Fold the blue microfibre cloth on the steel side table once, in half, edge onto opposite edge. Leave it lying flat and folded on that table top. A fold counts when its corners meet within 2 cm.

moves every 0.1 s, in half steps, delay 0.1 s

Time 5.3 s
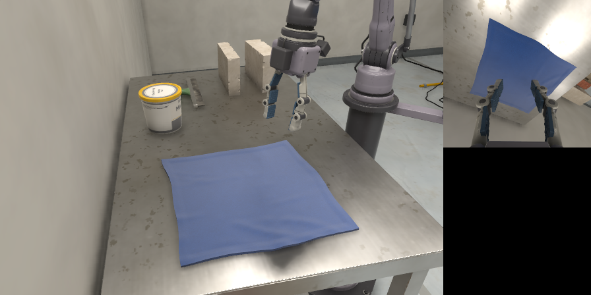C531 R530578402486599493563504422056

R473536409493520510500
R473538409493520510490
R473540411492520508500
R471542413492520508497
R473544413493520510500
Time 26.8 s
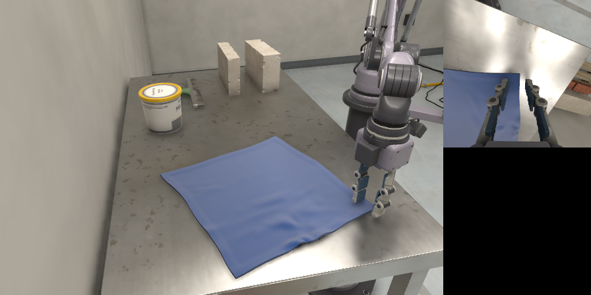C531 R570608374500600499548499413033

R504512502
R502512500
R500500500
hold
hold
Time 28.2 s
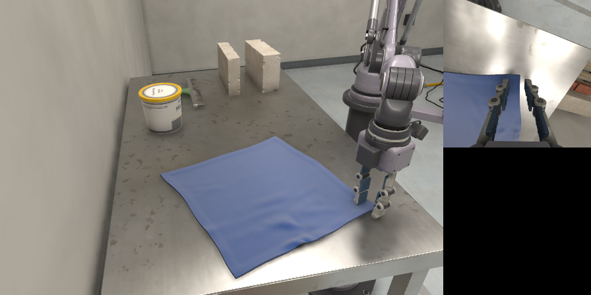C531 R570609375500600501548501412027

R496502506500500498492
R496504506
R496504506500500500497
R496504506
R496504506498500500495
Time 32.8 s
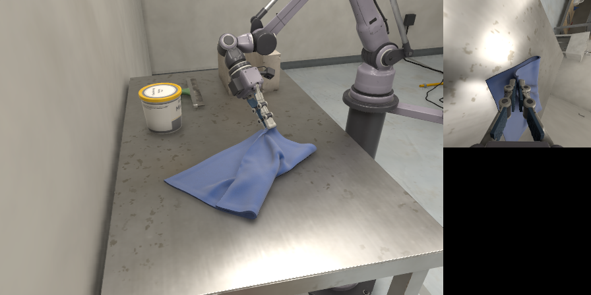C531 R529604446542571443542429443003

hold
R482478495500498502500
R462456492502496504500
R450446493506494504500
R446448495506494506500
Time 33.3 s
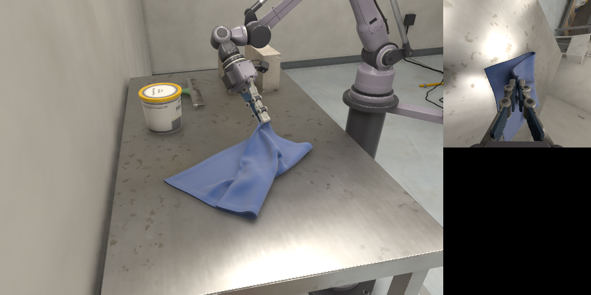C531 R524598445543572446544431443003

R450458503504494506500
R463472512502494504500
R485492521502494504500
R507510526502492504500
R527526527504494504500
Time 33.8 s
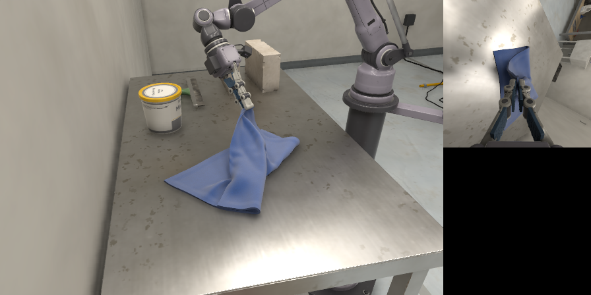C531 R515590447543576451550435443003

R537536524504494504500
R539542516504496504500
R535542512504496502500
R520528507
hold
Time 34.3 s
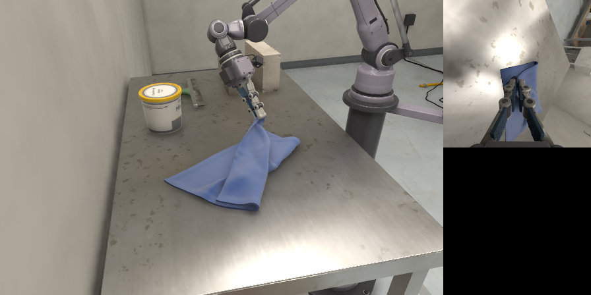C531 R524600452543579455554438443003

hold
hold
R505458484496500498500
R510420467494500494500
R514410461492500492500
R516420459492500492500
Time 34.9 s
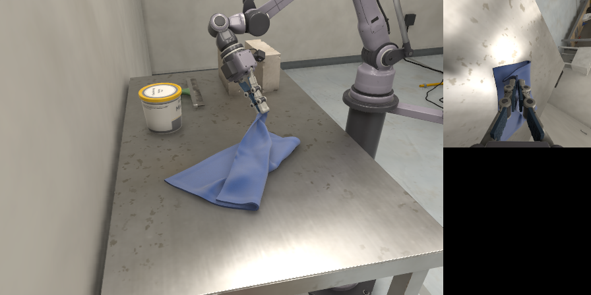C531 R525592449544577454553436444003

R518432459492500492500
R520444459494500494500
R522460457494500496500
R526476457
R530490456498500498500
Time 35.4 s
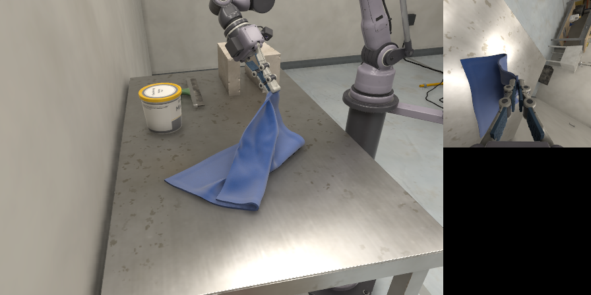C531 R530575438548572450549431448003

R532498456
R538506458
R546512459
R552520459
R550524461
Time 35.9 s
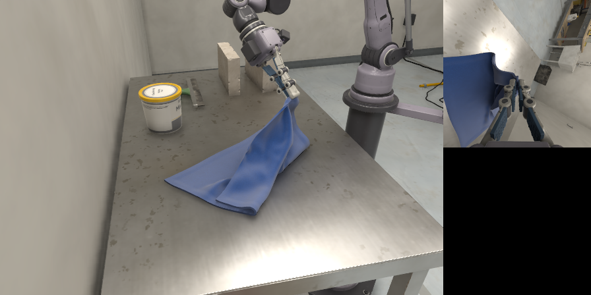C531 R539575427549571450549430448003

R531516478
R512506493
hold
hold
hold
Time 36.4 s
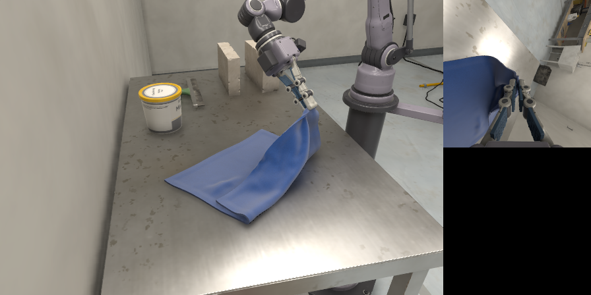C531 R547579421549571449549430448003

hold
hold
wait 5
R520514491
R539530482
R543538484
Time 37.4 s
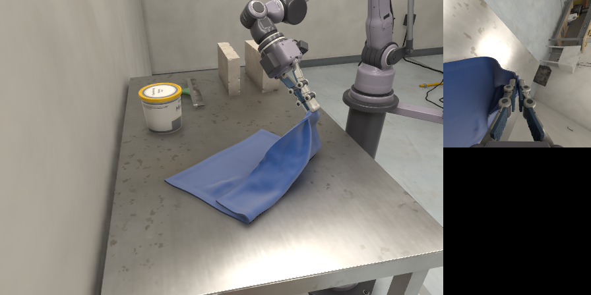C531 R548580421549571449549430448003

R536538494
R528538506
R523540515
R515544523
R510542530
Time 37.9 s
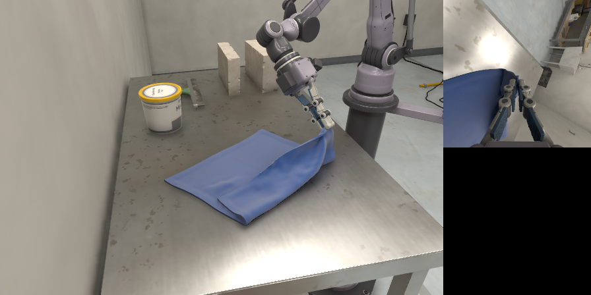C531 R558592421549571449549430448003

R503526520
R500508508
hold
hold
hold
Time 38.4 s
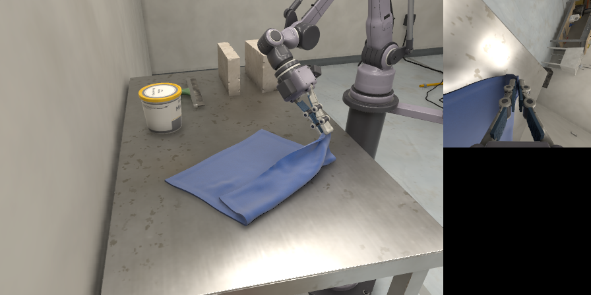C531 R558596424549571449549430448003

R477498519
R454498541
R443498553500500500500
R445498553502500502500
R443500553
R443504555502500504500
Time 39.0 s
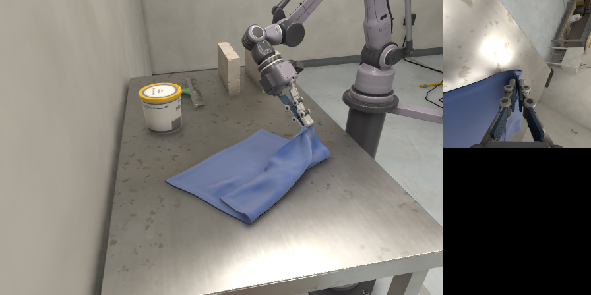C531 R547596434548572450549430448003

R439506555504500504500
R443508553504498504500
R464506534
hold
hold
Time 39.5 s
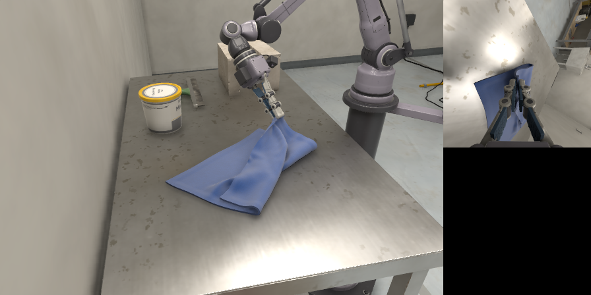C531 R533597447547574451551433446003

hold
R500500500
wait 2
R478506507502494502500
R457510514502490504500
R453516515502492502500
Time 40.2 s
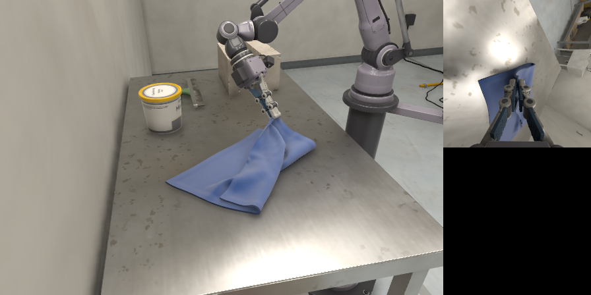C531 R530598448547575454553434447003

R463520512504498504500
R478516507
R494506502500500502500
hold
hold
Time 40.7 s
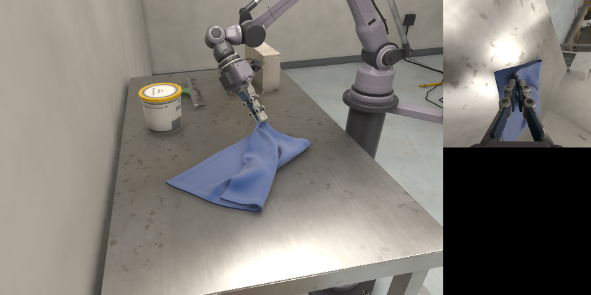C531 R524601451547577456555436447003

R496514504
R492530508
R492532508
R496524504
R498514502
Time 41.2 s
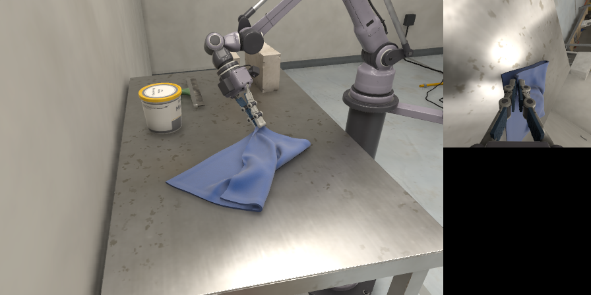C531 R523606452547577456555436447003

hold
hold
hold
R500500500500500500513
hold
hold
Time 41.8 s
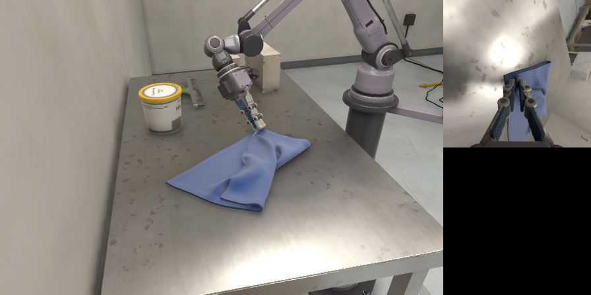C531 R523608452547577456555436447012

hold
R496494502
R492486508
R487474515
R481460519
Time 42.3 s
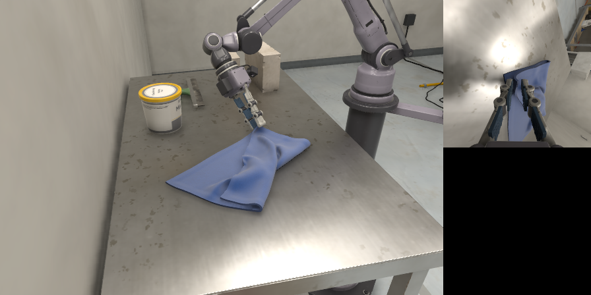C531 R521605453547577456555436447016

R480456503502498504503
R483462473509494514500
R485468443511492519506
R482468423513492521500
R479472411513492521500
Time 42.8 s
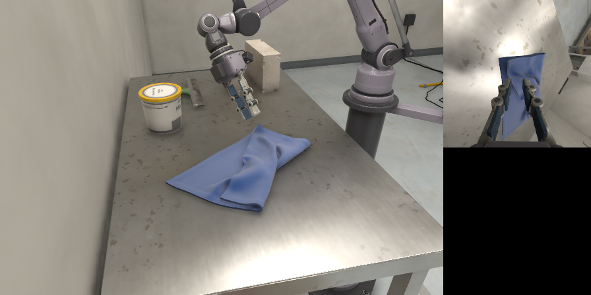C531 R516595447540584463564445446022

R477480405513492521500
R477488405511494523505
R477496405511494523500
R475504405511492521503
R475512403511492521500
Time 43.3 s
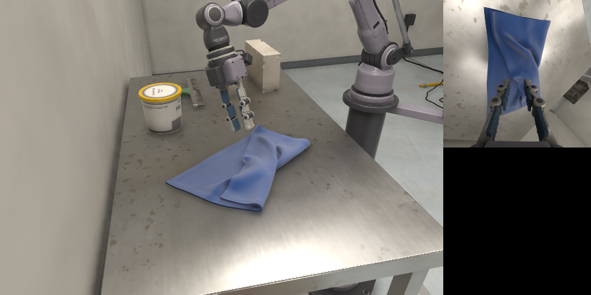C531 R510591422524594476577466446030

R477518405511492521500
R477524407511492523500
R477528411511492523500
R478528417511492521500
R480526431511494519503
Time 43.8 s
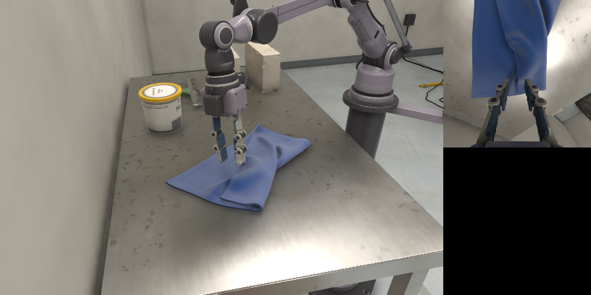C531 R504597397506599488586489450031

R485522447509496516500
R492516466505498510500
R495508486
R500502496500498502500
hold
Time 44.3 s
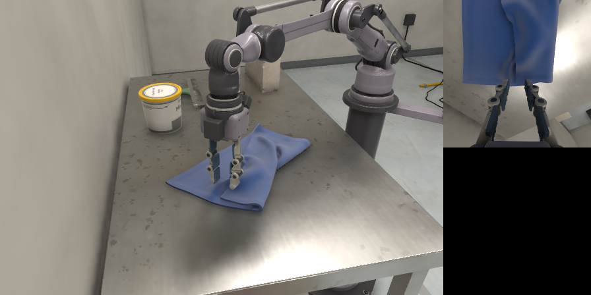C531 R501601387497600494588500452034

hold
hold
hold
R500502500500502500493
R500506498
R502510494502500498500
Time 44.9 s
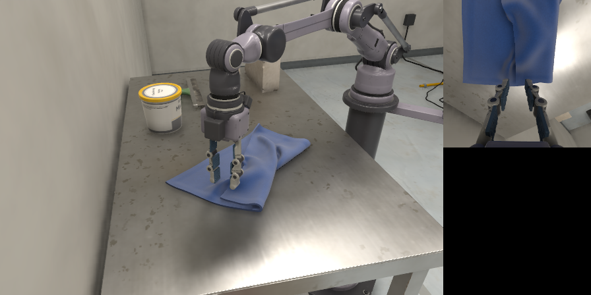C531 R501601387496600494588500452027

R502512494504500498500
R502510494
R502510494502500500500
R502510494502500498500
R500510498
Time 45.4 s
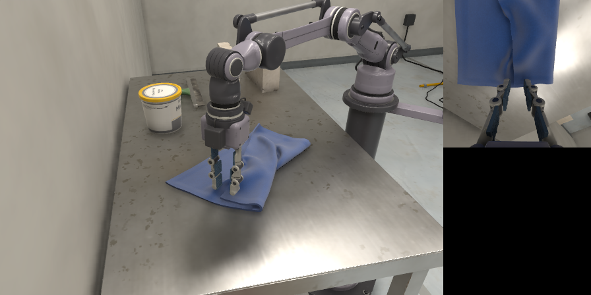C531 R502604385498600496588500452027

R500510500
R500512500
R500512500
R500510500
R500510500
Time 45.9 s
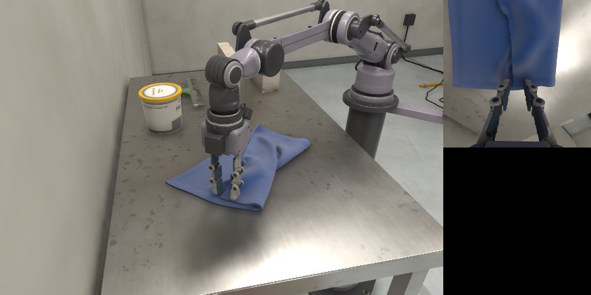C531 R502607385498600497588500452027

R500512500
R500512500
R500512500
R500500500
hold
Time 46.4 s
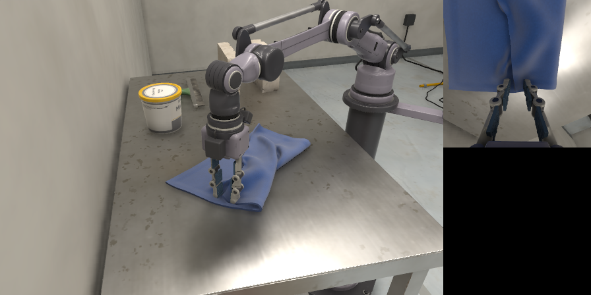C531 R502609385499600496588500452027

hold
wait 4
R498502500
R496504500502500502494
R498504498
R502504498500500500492
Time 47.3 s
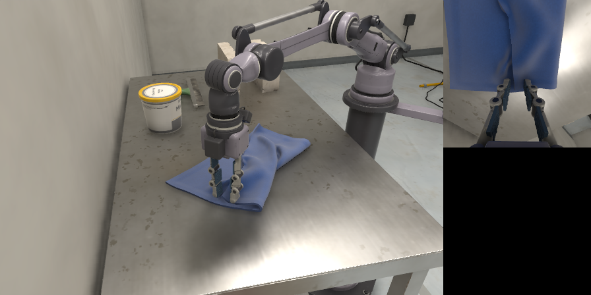C531 R502609385498600497588500452022

R504504498
R504504498500500500496
R506504496
R506504496500500502497
R506504496
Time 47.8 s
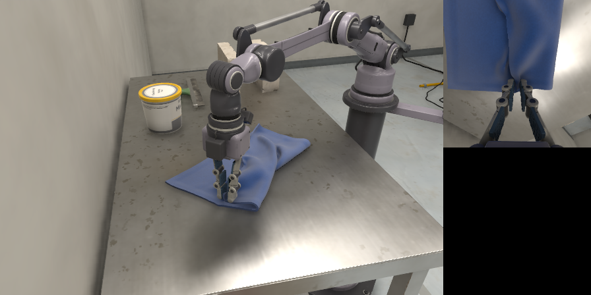C531 R502609384498600497588500452010

R506504498500500500495
R506504496
R506504496
hold
hold
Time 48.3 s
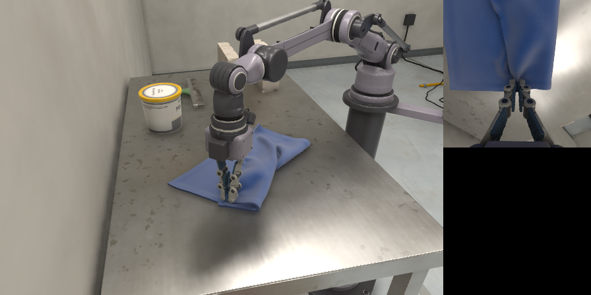C531 R503609384498600497587500452003

R502502498
R498492500498502498500
R492480504492502494500
R483468511486504493500
R479460513482504493500
